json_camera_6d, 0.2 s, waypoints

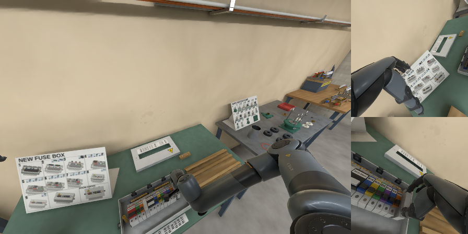R 1 370 633, 0 82 57, -32 -54 78, 24, tips 17 18 123, 26 72 125, 6 45 63, -14 43 56. L -545 157 307, 0 83 56, -1 56 -83, 96, tips 17 13 122, 29 -106 123, 6 -107 125, -18 -107 121. Base. Head -14 34. Camera 1605, 0 -83 -56
{"right": {"position": [0.001, 0.370, 0.633], "rotation": [-0.948, 0.181, -0.262, -0.319, -0.537, 0.781], "gripper": 0.024, "thumb": [0.017, 0.018, 0.123], "index": [0.026, 0.072, 0.125], "middle": [0.006, 0.045, 0.063], "ring": [-0.014, 0.043, 0.056]}, "left": {"position": [-0.545, 0.157, 0.307], "rotation": [1.000, 0.006, -0.008, -0.010, 0.563, -0.826], "gripper": 0.096, "thumb": [0.017, 0.013, 0.122], "index": [0.029, -0.106, 0.123], "middle": [0.006, -0.107, 0.125], "ring": [-0.018, -0.107, 0.121]}, "base": [0.000, 0.000, 0.000], "head": [-0.250, 0.599]}

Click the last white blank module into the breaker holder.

{"right": {"position": [0.000, 0.372, 0.634], "rotation": [-0.950, 0.171, -0.261, -0.312, -0.541, 0.781], "gripper": 0.009, "thumb": [0.021, 0.039, 0.118], "index": [0.024, 0.051, 0.119], "middle": [0.006, 0.045, 0.063], "ring": [-0.013, 0.043, 0.056]}, "left": {"position": [-0.545, 0.157, 0.307], "rotation": [1.000, 0.006, -0.008, -0.010, 0.563, -0.826], "gripper": 0.096, "thumb": [0.017, 0.013, 0.122], "index": [0.029, -0.106, 0.123], "middle": [0.006, -0.107, 0.125], "ring": [-0.018, -0.107, 0.121]}, "base": [0.000, 0.000, 0.000], "head": [-0.251, 0.598]}
